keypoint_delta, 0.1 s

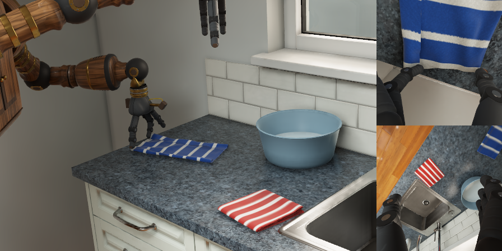R 42 273 1404, 0 100 0, 3 0 100, 126, tips 0 -75 145, 23 74 147, 0 74 147, -23 74 147. L -206 692 1856, -1 100 -3, -44 -3 -90, 89, tips 0 72 145, 23 -103 129, 0 -34 146, -23 -102 129. Camera 718, -3 34 94, 100 8 0

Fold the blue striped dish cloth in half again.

R500500500 L502478498502501503498501495t500499500i500500500m500500500r500500500
